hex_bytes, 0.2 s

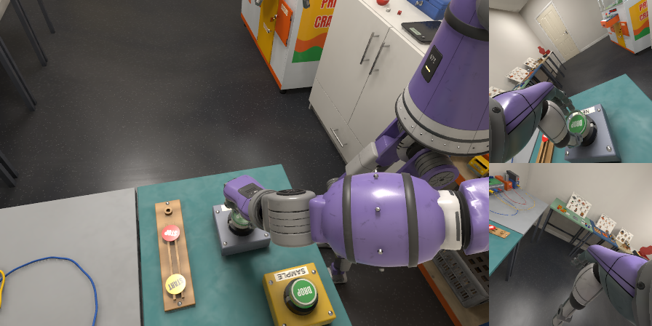R 114 308 786, 0 100 0, -100 0 1, 96, tips 15 -12 123, 21 106 124, 4 106 125, -13 107 122. L 36 551 341, -7 99 11, 53 14 -84, 45, tips 16 -16 124, 24 -76 125, 6 -75 125, -10 -42 56. Camera 649, 5 76 65, 100 -7 0

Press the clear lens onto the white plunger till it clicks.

8008008008008008000008008008008008008008008008008008008007F580682D81D81B7FDAF7800800800800800800800800800800800800
